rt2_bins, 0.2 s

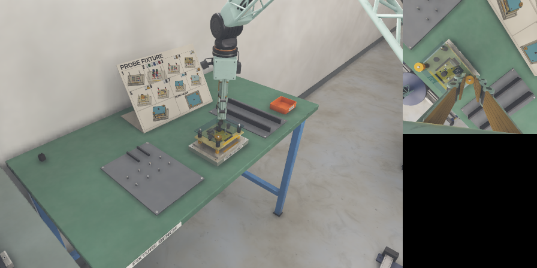R 899 -262 118, 0 0 -100, 67 -74 0, 26. Base. Camera 277 534 710, 55 -60 -57, -73 -68 1

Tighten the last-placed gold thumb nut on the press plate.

0 128 128 128 127 128 127 196 128 128 128
